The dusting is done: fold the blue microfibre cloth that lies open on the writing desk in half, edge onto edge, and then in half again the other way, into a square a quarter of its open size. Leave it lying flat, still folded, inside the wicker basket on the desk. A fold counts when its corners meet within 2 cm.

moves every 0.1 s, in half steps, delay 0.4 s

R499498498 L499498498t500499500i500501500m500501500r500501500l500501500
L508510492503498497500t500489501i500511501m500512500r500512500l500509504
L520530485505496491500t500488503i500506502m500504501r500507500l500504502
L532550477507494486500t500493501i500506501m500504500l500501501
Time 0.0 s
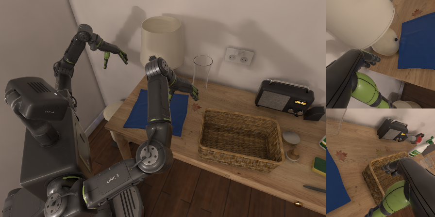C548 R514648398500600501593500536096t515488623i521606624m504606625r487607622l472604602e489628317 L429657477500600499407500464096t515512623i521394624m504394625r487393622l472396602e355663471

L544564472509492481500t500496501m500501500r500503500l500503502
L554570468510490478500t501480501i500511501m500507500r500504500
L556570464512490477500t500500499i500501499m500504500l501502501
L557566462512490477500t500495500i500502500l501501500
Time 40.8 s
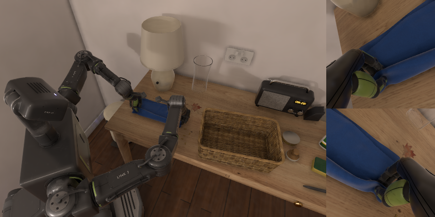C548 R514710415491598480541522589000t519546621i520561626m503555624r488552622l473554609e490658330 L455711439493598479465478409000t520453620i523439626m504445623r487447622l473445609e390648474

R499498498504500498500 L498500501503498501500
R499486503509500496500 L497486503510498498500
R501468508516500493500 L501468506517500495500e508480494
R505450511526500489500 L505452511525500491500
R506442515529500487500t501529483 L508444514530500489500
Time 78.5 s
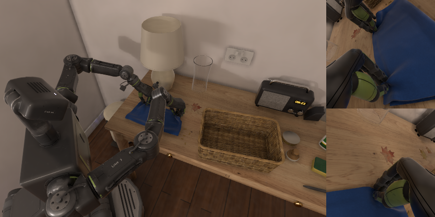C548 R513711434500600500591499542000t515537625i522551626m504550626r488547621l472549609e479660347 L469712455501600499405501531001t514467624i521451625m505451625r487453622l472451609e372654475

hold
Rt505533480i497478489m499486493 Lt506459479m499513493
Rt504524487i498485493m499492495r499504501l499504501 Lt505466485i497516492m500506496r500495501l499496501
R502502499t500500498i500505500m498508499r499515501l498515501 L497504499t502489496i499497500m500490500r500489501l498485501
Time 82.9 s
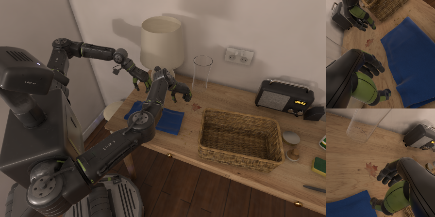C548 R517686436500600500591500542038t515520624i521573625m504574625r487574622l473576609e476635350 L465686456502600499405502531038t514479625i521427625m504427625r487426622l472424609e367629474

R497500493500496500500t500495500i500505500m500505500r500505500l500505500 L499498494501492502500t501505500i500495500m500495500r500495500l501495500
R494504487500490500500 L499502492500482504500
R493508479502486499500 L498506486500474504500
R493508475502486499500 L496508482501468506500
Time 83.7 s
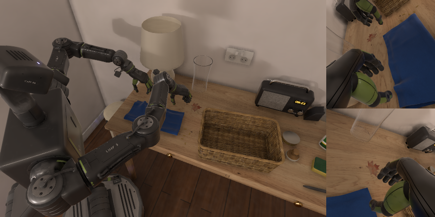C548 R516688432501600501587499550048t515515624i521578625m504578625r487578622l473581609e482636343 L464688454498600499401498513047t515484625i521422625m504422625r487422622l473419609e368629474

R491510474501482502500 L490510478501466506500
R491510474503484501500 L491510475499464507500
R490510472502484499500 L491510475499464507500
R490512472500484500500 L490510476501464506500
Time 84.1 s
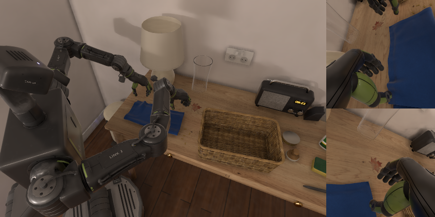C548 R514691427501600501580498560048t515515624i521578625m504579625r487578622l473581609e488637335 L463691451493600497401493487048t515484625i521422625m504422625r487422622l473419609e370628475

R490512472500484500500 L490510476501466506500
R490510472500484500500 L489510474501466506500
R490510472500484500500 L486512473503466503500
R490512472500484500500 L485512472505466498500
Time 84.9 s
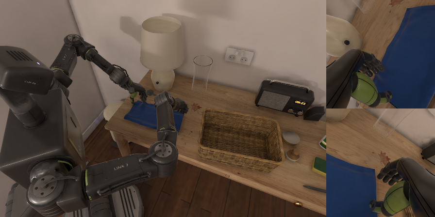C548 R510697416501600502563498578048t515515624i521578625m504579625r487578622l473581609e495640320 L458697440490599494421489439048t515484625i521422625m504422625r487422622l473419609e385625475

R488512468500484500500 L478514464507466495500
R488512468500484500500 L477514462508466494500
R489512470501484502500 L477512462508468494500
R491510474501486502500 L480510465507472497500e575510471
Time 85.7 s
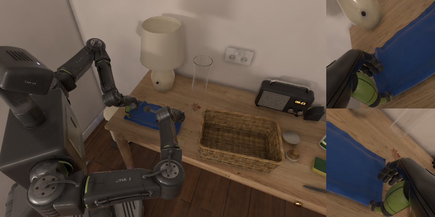C548 R505703404501600503543497590048t515515624i521578625m504579625r487578622l473581609e498643305 L450703426501600502459502409048t515484625i521422625m504422625r487422622l473419609e413629468

hold
hold
R503512501500498500500t500498500i500502500m500502500r500502500l500502500 L502512504t500503500i500498500m500498500r500498500l500498500
R503526503500496500500 L502528510500502500500
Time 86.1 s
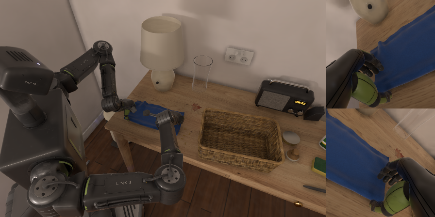C548 R504703402501600503540497592048t515515624i521578625m504579625r487578622l473581609e498643303 L449704424502600504466504406048t515484625i521422625m504422625r487422622l473419609e419630466

R501532502r500502500 L501532508t500502500i500498500r500498500
R499528498 L501528502
R498520496 L499520498
R499514498 L499512498
R499506498 L499506498
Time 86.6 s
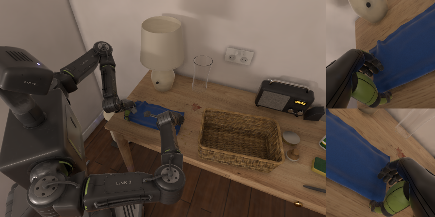C548 R505707403501600503538497592051t515514624i521580625m504580625r487580621l473583609e498646304 L449708425502600504465504406051t515486625i521420625m504420625r487420622l473418609e418633466

hold
Rm500500501 L499502498498500501500
hold
Rt500501500r500497500l500496500 Lt500498499r500505500l500504500
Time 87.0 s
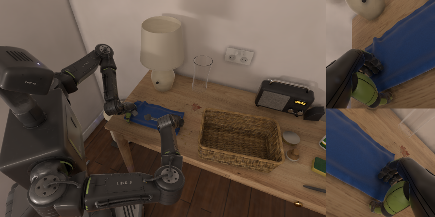C548 R505711403501600503538497592052t515514624i521580625m504580625r487581621l473583609e497648304 L449712426502600504465505406052t515487625i521420625m504420625r487419622l473418609e418635466

R500502500t501506500i500497500m500499500r500495500l500494500 L500502500t500493499i500503500m500501500r500506500l500506500
R501502502t500505500i500496500m500495500l500496500 L499502503t500496500i500504500m500504500r500504500l500503500
R502500504498500501500t501512499i500494500m500497500r500496500l500497500 L500502504496500502500t500493500i500504500m500502500r500503500l500503500
R502500504495500502500t500503500i500496500m500496500r500497500l500498500 L500502504495500502500t501483497i500509499m500505500r500503500l500503500
R502500504489500505500t500506499i500496500m500498500r500496500l500496500 L500500504489500505500t500498500i500504500m500504501r500502500l500502500
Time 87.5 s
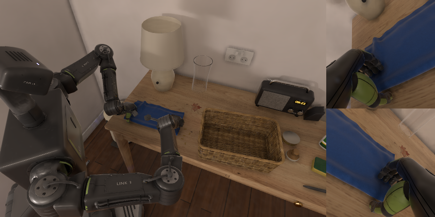C548 R505711403501600504538496592050t515515624i521579625m504580625r487578622l472579609e497648305 L449712426502600504465504406049t515484624i521421625m504420625r487423622l473421609e418635466

R502498505485500506500t501519495i500488498m500494499r500496500l500495500 L502498505484500507500t500496500i500504500m500501501r500503500l500503500
R501498506481500506500t503534488i499481496m500490498r500496500 L501498506481500506500t501484496i500511498m500505499r500504500l500504500e460482518
R501498506481500506500t504534486i499480494m501489497r500496500l500496500 L501498506481500506500t503467488i499518496m500509498r500504500l500504500
R502496505482500508500t502521491i499485496m501490498r500494500l500494500 L502500505481500506500t504466485i499520494m500510497r500504500l500504500
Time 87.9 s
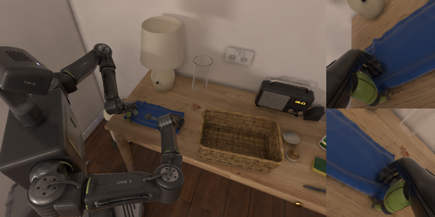C548 R506711404500600500538500592037t516523624i521574625m504575625r487573622l472576609e497647307 L450711427500600501465501406031t516472623i521427625m504426625r487427622l473425609e415634468

R502496505482500508500t501511496m500493499r500494500l500493500 L502498505481500506500t502479490i500515496m500509498r500505500l500505500
R502496505485500506500t501509497i500489497r500495500 L502496505483500505500t502487494i500513497r500505500l500506500
R502498505487500506500t501510496i500488497m500494500r500496500l500495500 L502498505486500504500t502485493i500514496m500505500r500504500l500505500
R502498505t501510496m500494499r500496500l500496500 L502498505492500501500t501484492i499515495m500505499r500504500l500505500
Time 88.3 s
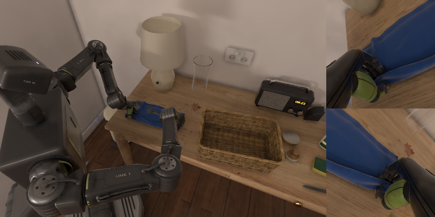C548 R506711406495599489538512592002t517547617i520562623m504565623r487568621l472571609e496644315 L450711429496599489466489407004t517454618i520438623m504433623r488431621l473428609e407631471

R501498506t501514494i500486496m500493499 L502500504496500502500t502481490i499516494m500506499r500504500l500504500
R502500504t502522489i500482493m500492497r500497500l500498500 L502502504t502478488i499519494m501506499
R502502504t503523487i499480492m501491496l500498500 L502502504t503477487i499519493m501506498r500502500l500502500
R502502504t502524487i499479492m501490497r500497500l500497500 L501502506t503476487i499520493m501507498r500502500l500502500
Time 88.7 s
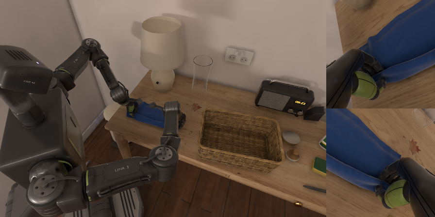C548 R507710407491597478537524590001t517546619i520562624m504562624r487562621l472563609e493643322 L451711430493597478466477409001t517454619i521438624m504439623r488437621l472435609e401630473

R502502504m501491497 L501502506t503475486i500520492l500502500
R502502504502500499500t503524486m500491496 L500502504502500499500i500521492m500507498r500502500l500502500
Rt502526485i497478491m500490496r500498500l500498500 L502504504504500498500t503474485i500522491m500508497l500502500
R498502501502500499500 Lr500502500
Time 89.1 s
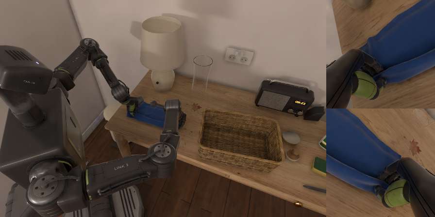C548 R507710408491597478537524590000t517547619i520561625m504560624r487558621l472560609e493643323 L451711431492597477466476409000t517454620i520439624m505441623r488441621l472439609e400630473

Lt503473485
Ri502476490m501491496r500499500l501499500 Ll500501500
Rt504526485r500499500 L499502498m500508497
Lt502473484
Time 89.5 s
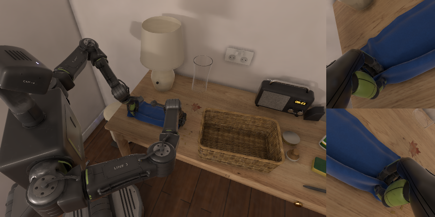C548 R507710409491597479537523590000t516547620i518562625m503557624r487555621l472557609e493644324 L452711432493597479466477409000t518454620i523440625m504442624r488443621l472441609e399630473

Li495522491r500501500l500501500
Rl500499500 L499502498m500508496
R503492497502502499500 L498492501503500501500t502473484
R504478498504502498500 L497480503504500500500t504472484i502524490
R503456503507502497500 L499458507508502499500m501507497
R502438504509502496500r500499500 L501438508511502495500m501508497r500501500l500501500
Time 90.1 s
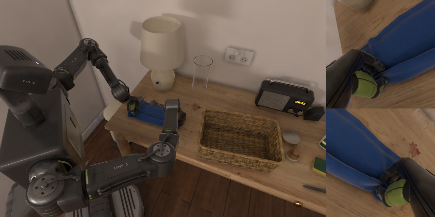C548 R507710409491597479537522590000t516547620i517562625m503557624r487554621l473556609e493644324 L452711432493597479466478409000t517454620i520439625m504443624r488445621l472443609e400630473

R502426504511502495500i503475490 L502426505513502494500e489466500
R503420503513502494500 L502420504514502496500e496462495
R503418501513504494500t504526484m502490496 L503418503514504496500e494462496
R501418502513502494500 L503418501514504496500
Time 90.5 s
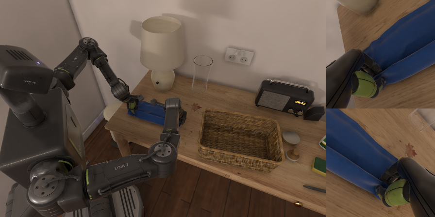C548 R508704410492598483538519591000t516547620i517562625m503557624r487554621l473555609e494640321 L452705434494598483465482408000t516453620i517438625m503443624r488445621l472443609e398627473

R501424502513502494500 L501424502511502495500
R500432500511502495500t503527484i500474489 L500432500509502496500
R499446498507502497500l500499500 L499448498507502497500
R498464496505500498500 L498466496506500499500
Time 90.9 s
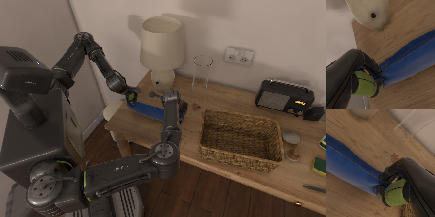C548 R509688412496600492541509591000t517547620i520562626m504557624r487553621l473555609e496632317 L453688435498600492462492408000t516452620i517438626m503443624r488446621l472444609e396619472

R499482498r500499500 L498482496504500500500
hold
R499498498m501490496 L499498498
hold
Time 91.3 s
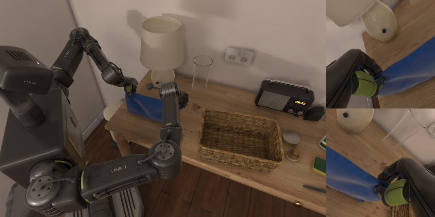C548 R509674412500600500542500591000t519548620i522562626m504556624r487553621l473555609e496627314 L453675436500600499461500408000t516452620i517438626m503443624r488446621l472444609e395615472

Rm500490495
hold
hold
hold
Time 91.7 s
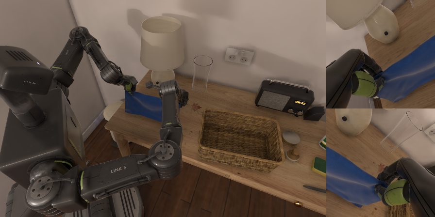C548 R509674413500600500542500591000t519548620i522562626m505556625r487552621l473554609e496627314 L453674436500600500461500408000t516452620i517438626m503443624r488446621l472444609e396615472

hold
hold
hold
hold
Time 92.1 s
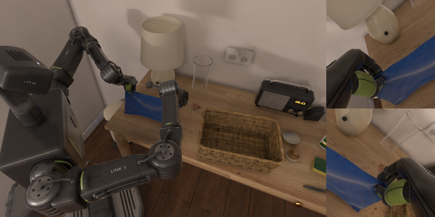C548 R509674413500600500542500591000t519548620i522562626m503555624r487552621l473554609e496627314 L453674436500600500461500408000t516452620i517438626m503443624r488446621l472444609e396615472

hold
hold
hold
hold
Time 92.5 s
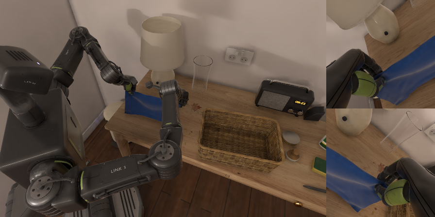C548 R509674413500600500542500591000t519548620i522562626m503555624r487552621l473554609e496627314 L453674436500600500461500408000t516452620i517438626m503443624r488446621l472444609e396615472

hold
hold
hold
hold
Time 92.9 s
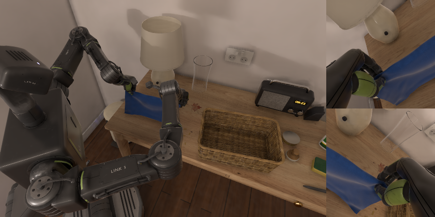C548 R509674413500600500542500591000t519548620i522562626m503555624r487552621l473554609e496627314 L453674436500600500461500408000t516452620i517438626m503443624r488446621l472444609e396615472

hold
hold
hold
hold
hold
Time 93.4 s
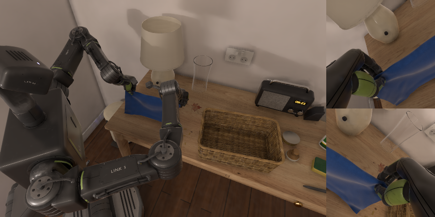C548 R509674413500600500542500591000t519548620i522562626m503555624r487552621l473554609e496627314 L453674436500600500461500408000t516452620i517438626m503443624r488446621l472444609e396615472

hold
hold
R502498504504500498500 L502498505504500498500
R506498513509500496500 L506498513509500496500
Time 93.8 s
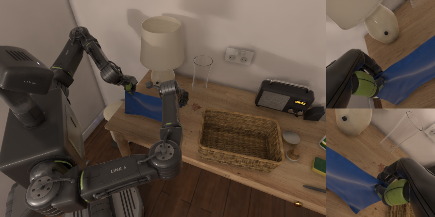C548 R509674413500600500542500591000t519548620i522562626m503555624r487552621l473554609e496627314 L453674436500600500461500408000t516452620i517438626m503443624r488446621l472444609e396615472

R510498524516500493500 L509498525516500493500
R516498532522502490500 L513500534522502490500e498502501
R520500539525502487500 L517500543526502489500e496504502
R522502545527502486500 L519500548527502486500i503526489e495508502
R521502548529500487500 L518502551529502487500
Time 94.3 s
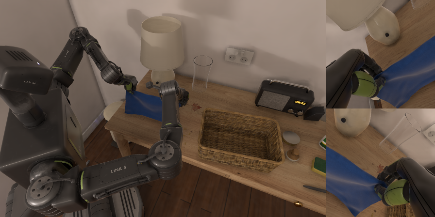C548 R511674416503600506541493591000t519548620i522562626m503555624r487552621l473554609e496628314 L455674440503600507461507408000t516452620i517438626m503443624r488446621l472444609e396615472

R521502548531500486500 L518502551531502486500
R523502547530502484500i498473489 L520502550531502486500
R525500546530502484500 L520502550531502486500
R523500542529502487500t502526484l500499500 L518502547527502488500
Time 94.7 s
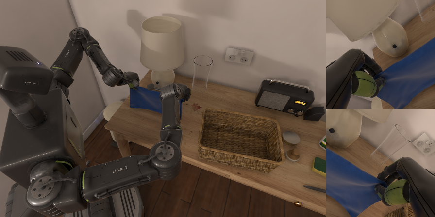C548 R515674425511597523541475588000t519549620i522563626m503555624r487552621l473554609e496633317 L459674449511597523461525412000t516452620i517438626m503442624r488446621l472444609e395617472

R521502537524502490500 L513502540524502490500
R516502526518502492500i502472488r500499500 L508500529518502492500e492518506
R511500515513502494500 L506498519513500494500t504474484e493520505
R507498506507502497500 L501498508507500497500e498514501
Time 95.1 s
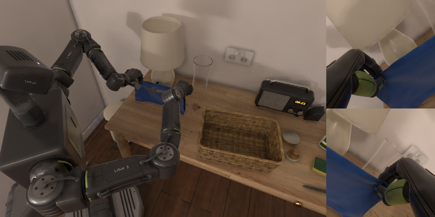C548 R520675437520588543537452580000t517549620i518563626m503555624r487552621l473554609e494643321 L464675461521588543463548420000t516451620i517437626m503442624r488446621l472444609e395620473

L498498501r500501500e498504501
Lm502510496
R500498496
hold
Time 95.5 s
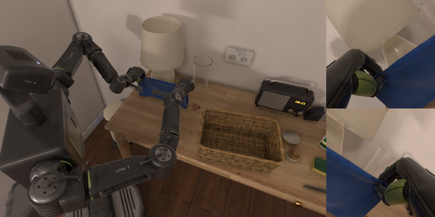C548 R523675443525581553535442573000t519549620i520564627m503555624r487551621l473554609e492649324 L466675468526581553465559427000t516451620i517437626m503442624r488446621l472444609e394623473

Li502527489l501501500
hold
Lm500510495
hold
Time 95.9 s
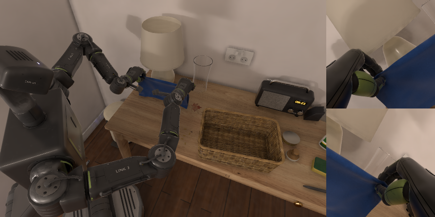C548 R523675443525581553535441573000t519549620i520564627m503555624r487551621l473553609e492649324 L466675468526581553464559428000t517451620i518437626m504442625r488447621l472444609e394623474

Lt502473483
hold
hold
hold
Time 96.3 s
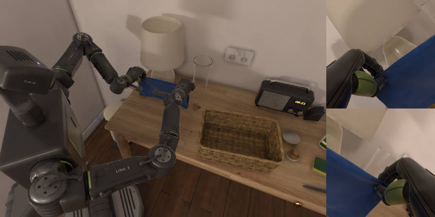C548 R523675443525581553535441573000t519549620i520564627m503555624r487551621l473553609e492649324 L466675468526581553465559428000t518451620i520437626m504443625r488447621l473445609e394623474

hold
hold
hold
hold
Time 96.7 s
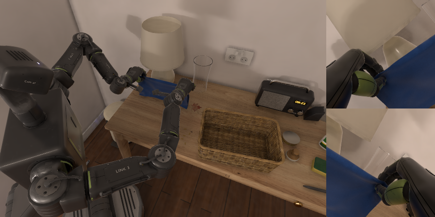C548 R523675443525581553535441573000t519549620i520564627m503555624r487551621l473553609e492649324 L466675468526581553465559427000t518451620i520437626m504443624r488447621l473445609e394623474

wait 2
R498512490 L497512493e504518500
R495526483 L494526485e508528503
R485528467498500501500 L485528467498500501500
R480522450495500502500 L478522451495500502500
R476520441489500505500 L474520441489498505500
R474520441484500507500 L475520443484498507500
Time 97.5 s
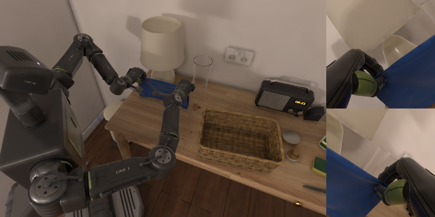C548 R523678442525581553535441573000t519549620i520564627m503555624r487551621l473553609e492652323 L466679467526581553464559427000t518451620i520437626m504443624r488447621l473445609e395626474

R476522445476500510500 L475522448478498510500e518500496
R477526449473498514500 L476524450473498512500e516496493
R478526451472498515500 L479526452472496515500e514498496
R481530452469498514500 L481530452470496516500
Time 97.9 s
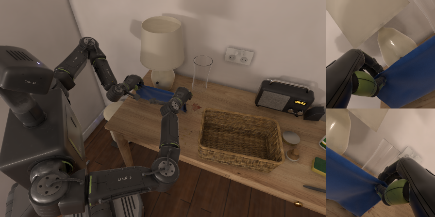C548 R517684429522587545538450578000t519549620i520563627m503555624r487551621l473553609e495653313 L460685454522587545463550422000t518451620i520437626m504443624r488447621l473445609e401629473

R482532453467498515500 L482532453469496514500
R482532453466500517500 L482532455469496514500
R481532456468500516500 L482532460469496514500
R481532458467498515500 L483532462467496515500
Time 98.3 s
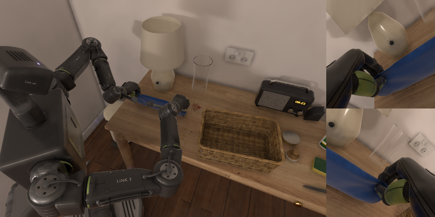C548 R513690420513595529540468586000t519549620i520563627m503555624r487551621l473553609e497645309 L456691444513595528461531413000t518452620i520437626m504443624r488447621l473445609e404629472

R482534460467498515500 L483532462466496513500
R484532463469498514500 L486534463468498512500m501509496
R483534466473500512500i499472488 L487534464474498511500i500527489
R486532469478500510500t502527483 L488532468480498509500
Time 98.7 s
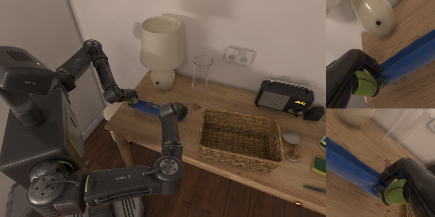C548 R509698410502600505542495591000t519549620i520563626m503555624r487551621l473553609e497641309 L452699435502600505462506408000t518452620i520438626m504444624r488447621l473445609e403632472

R489526474487500506500 L491526475486498504500e502510499
R492518482495500502500m501492496 L493518484t503471483r500501500l500501500e507504497
L496508491498500501500
R497502497 L498500495m501509496
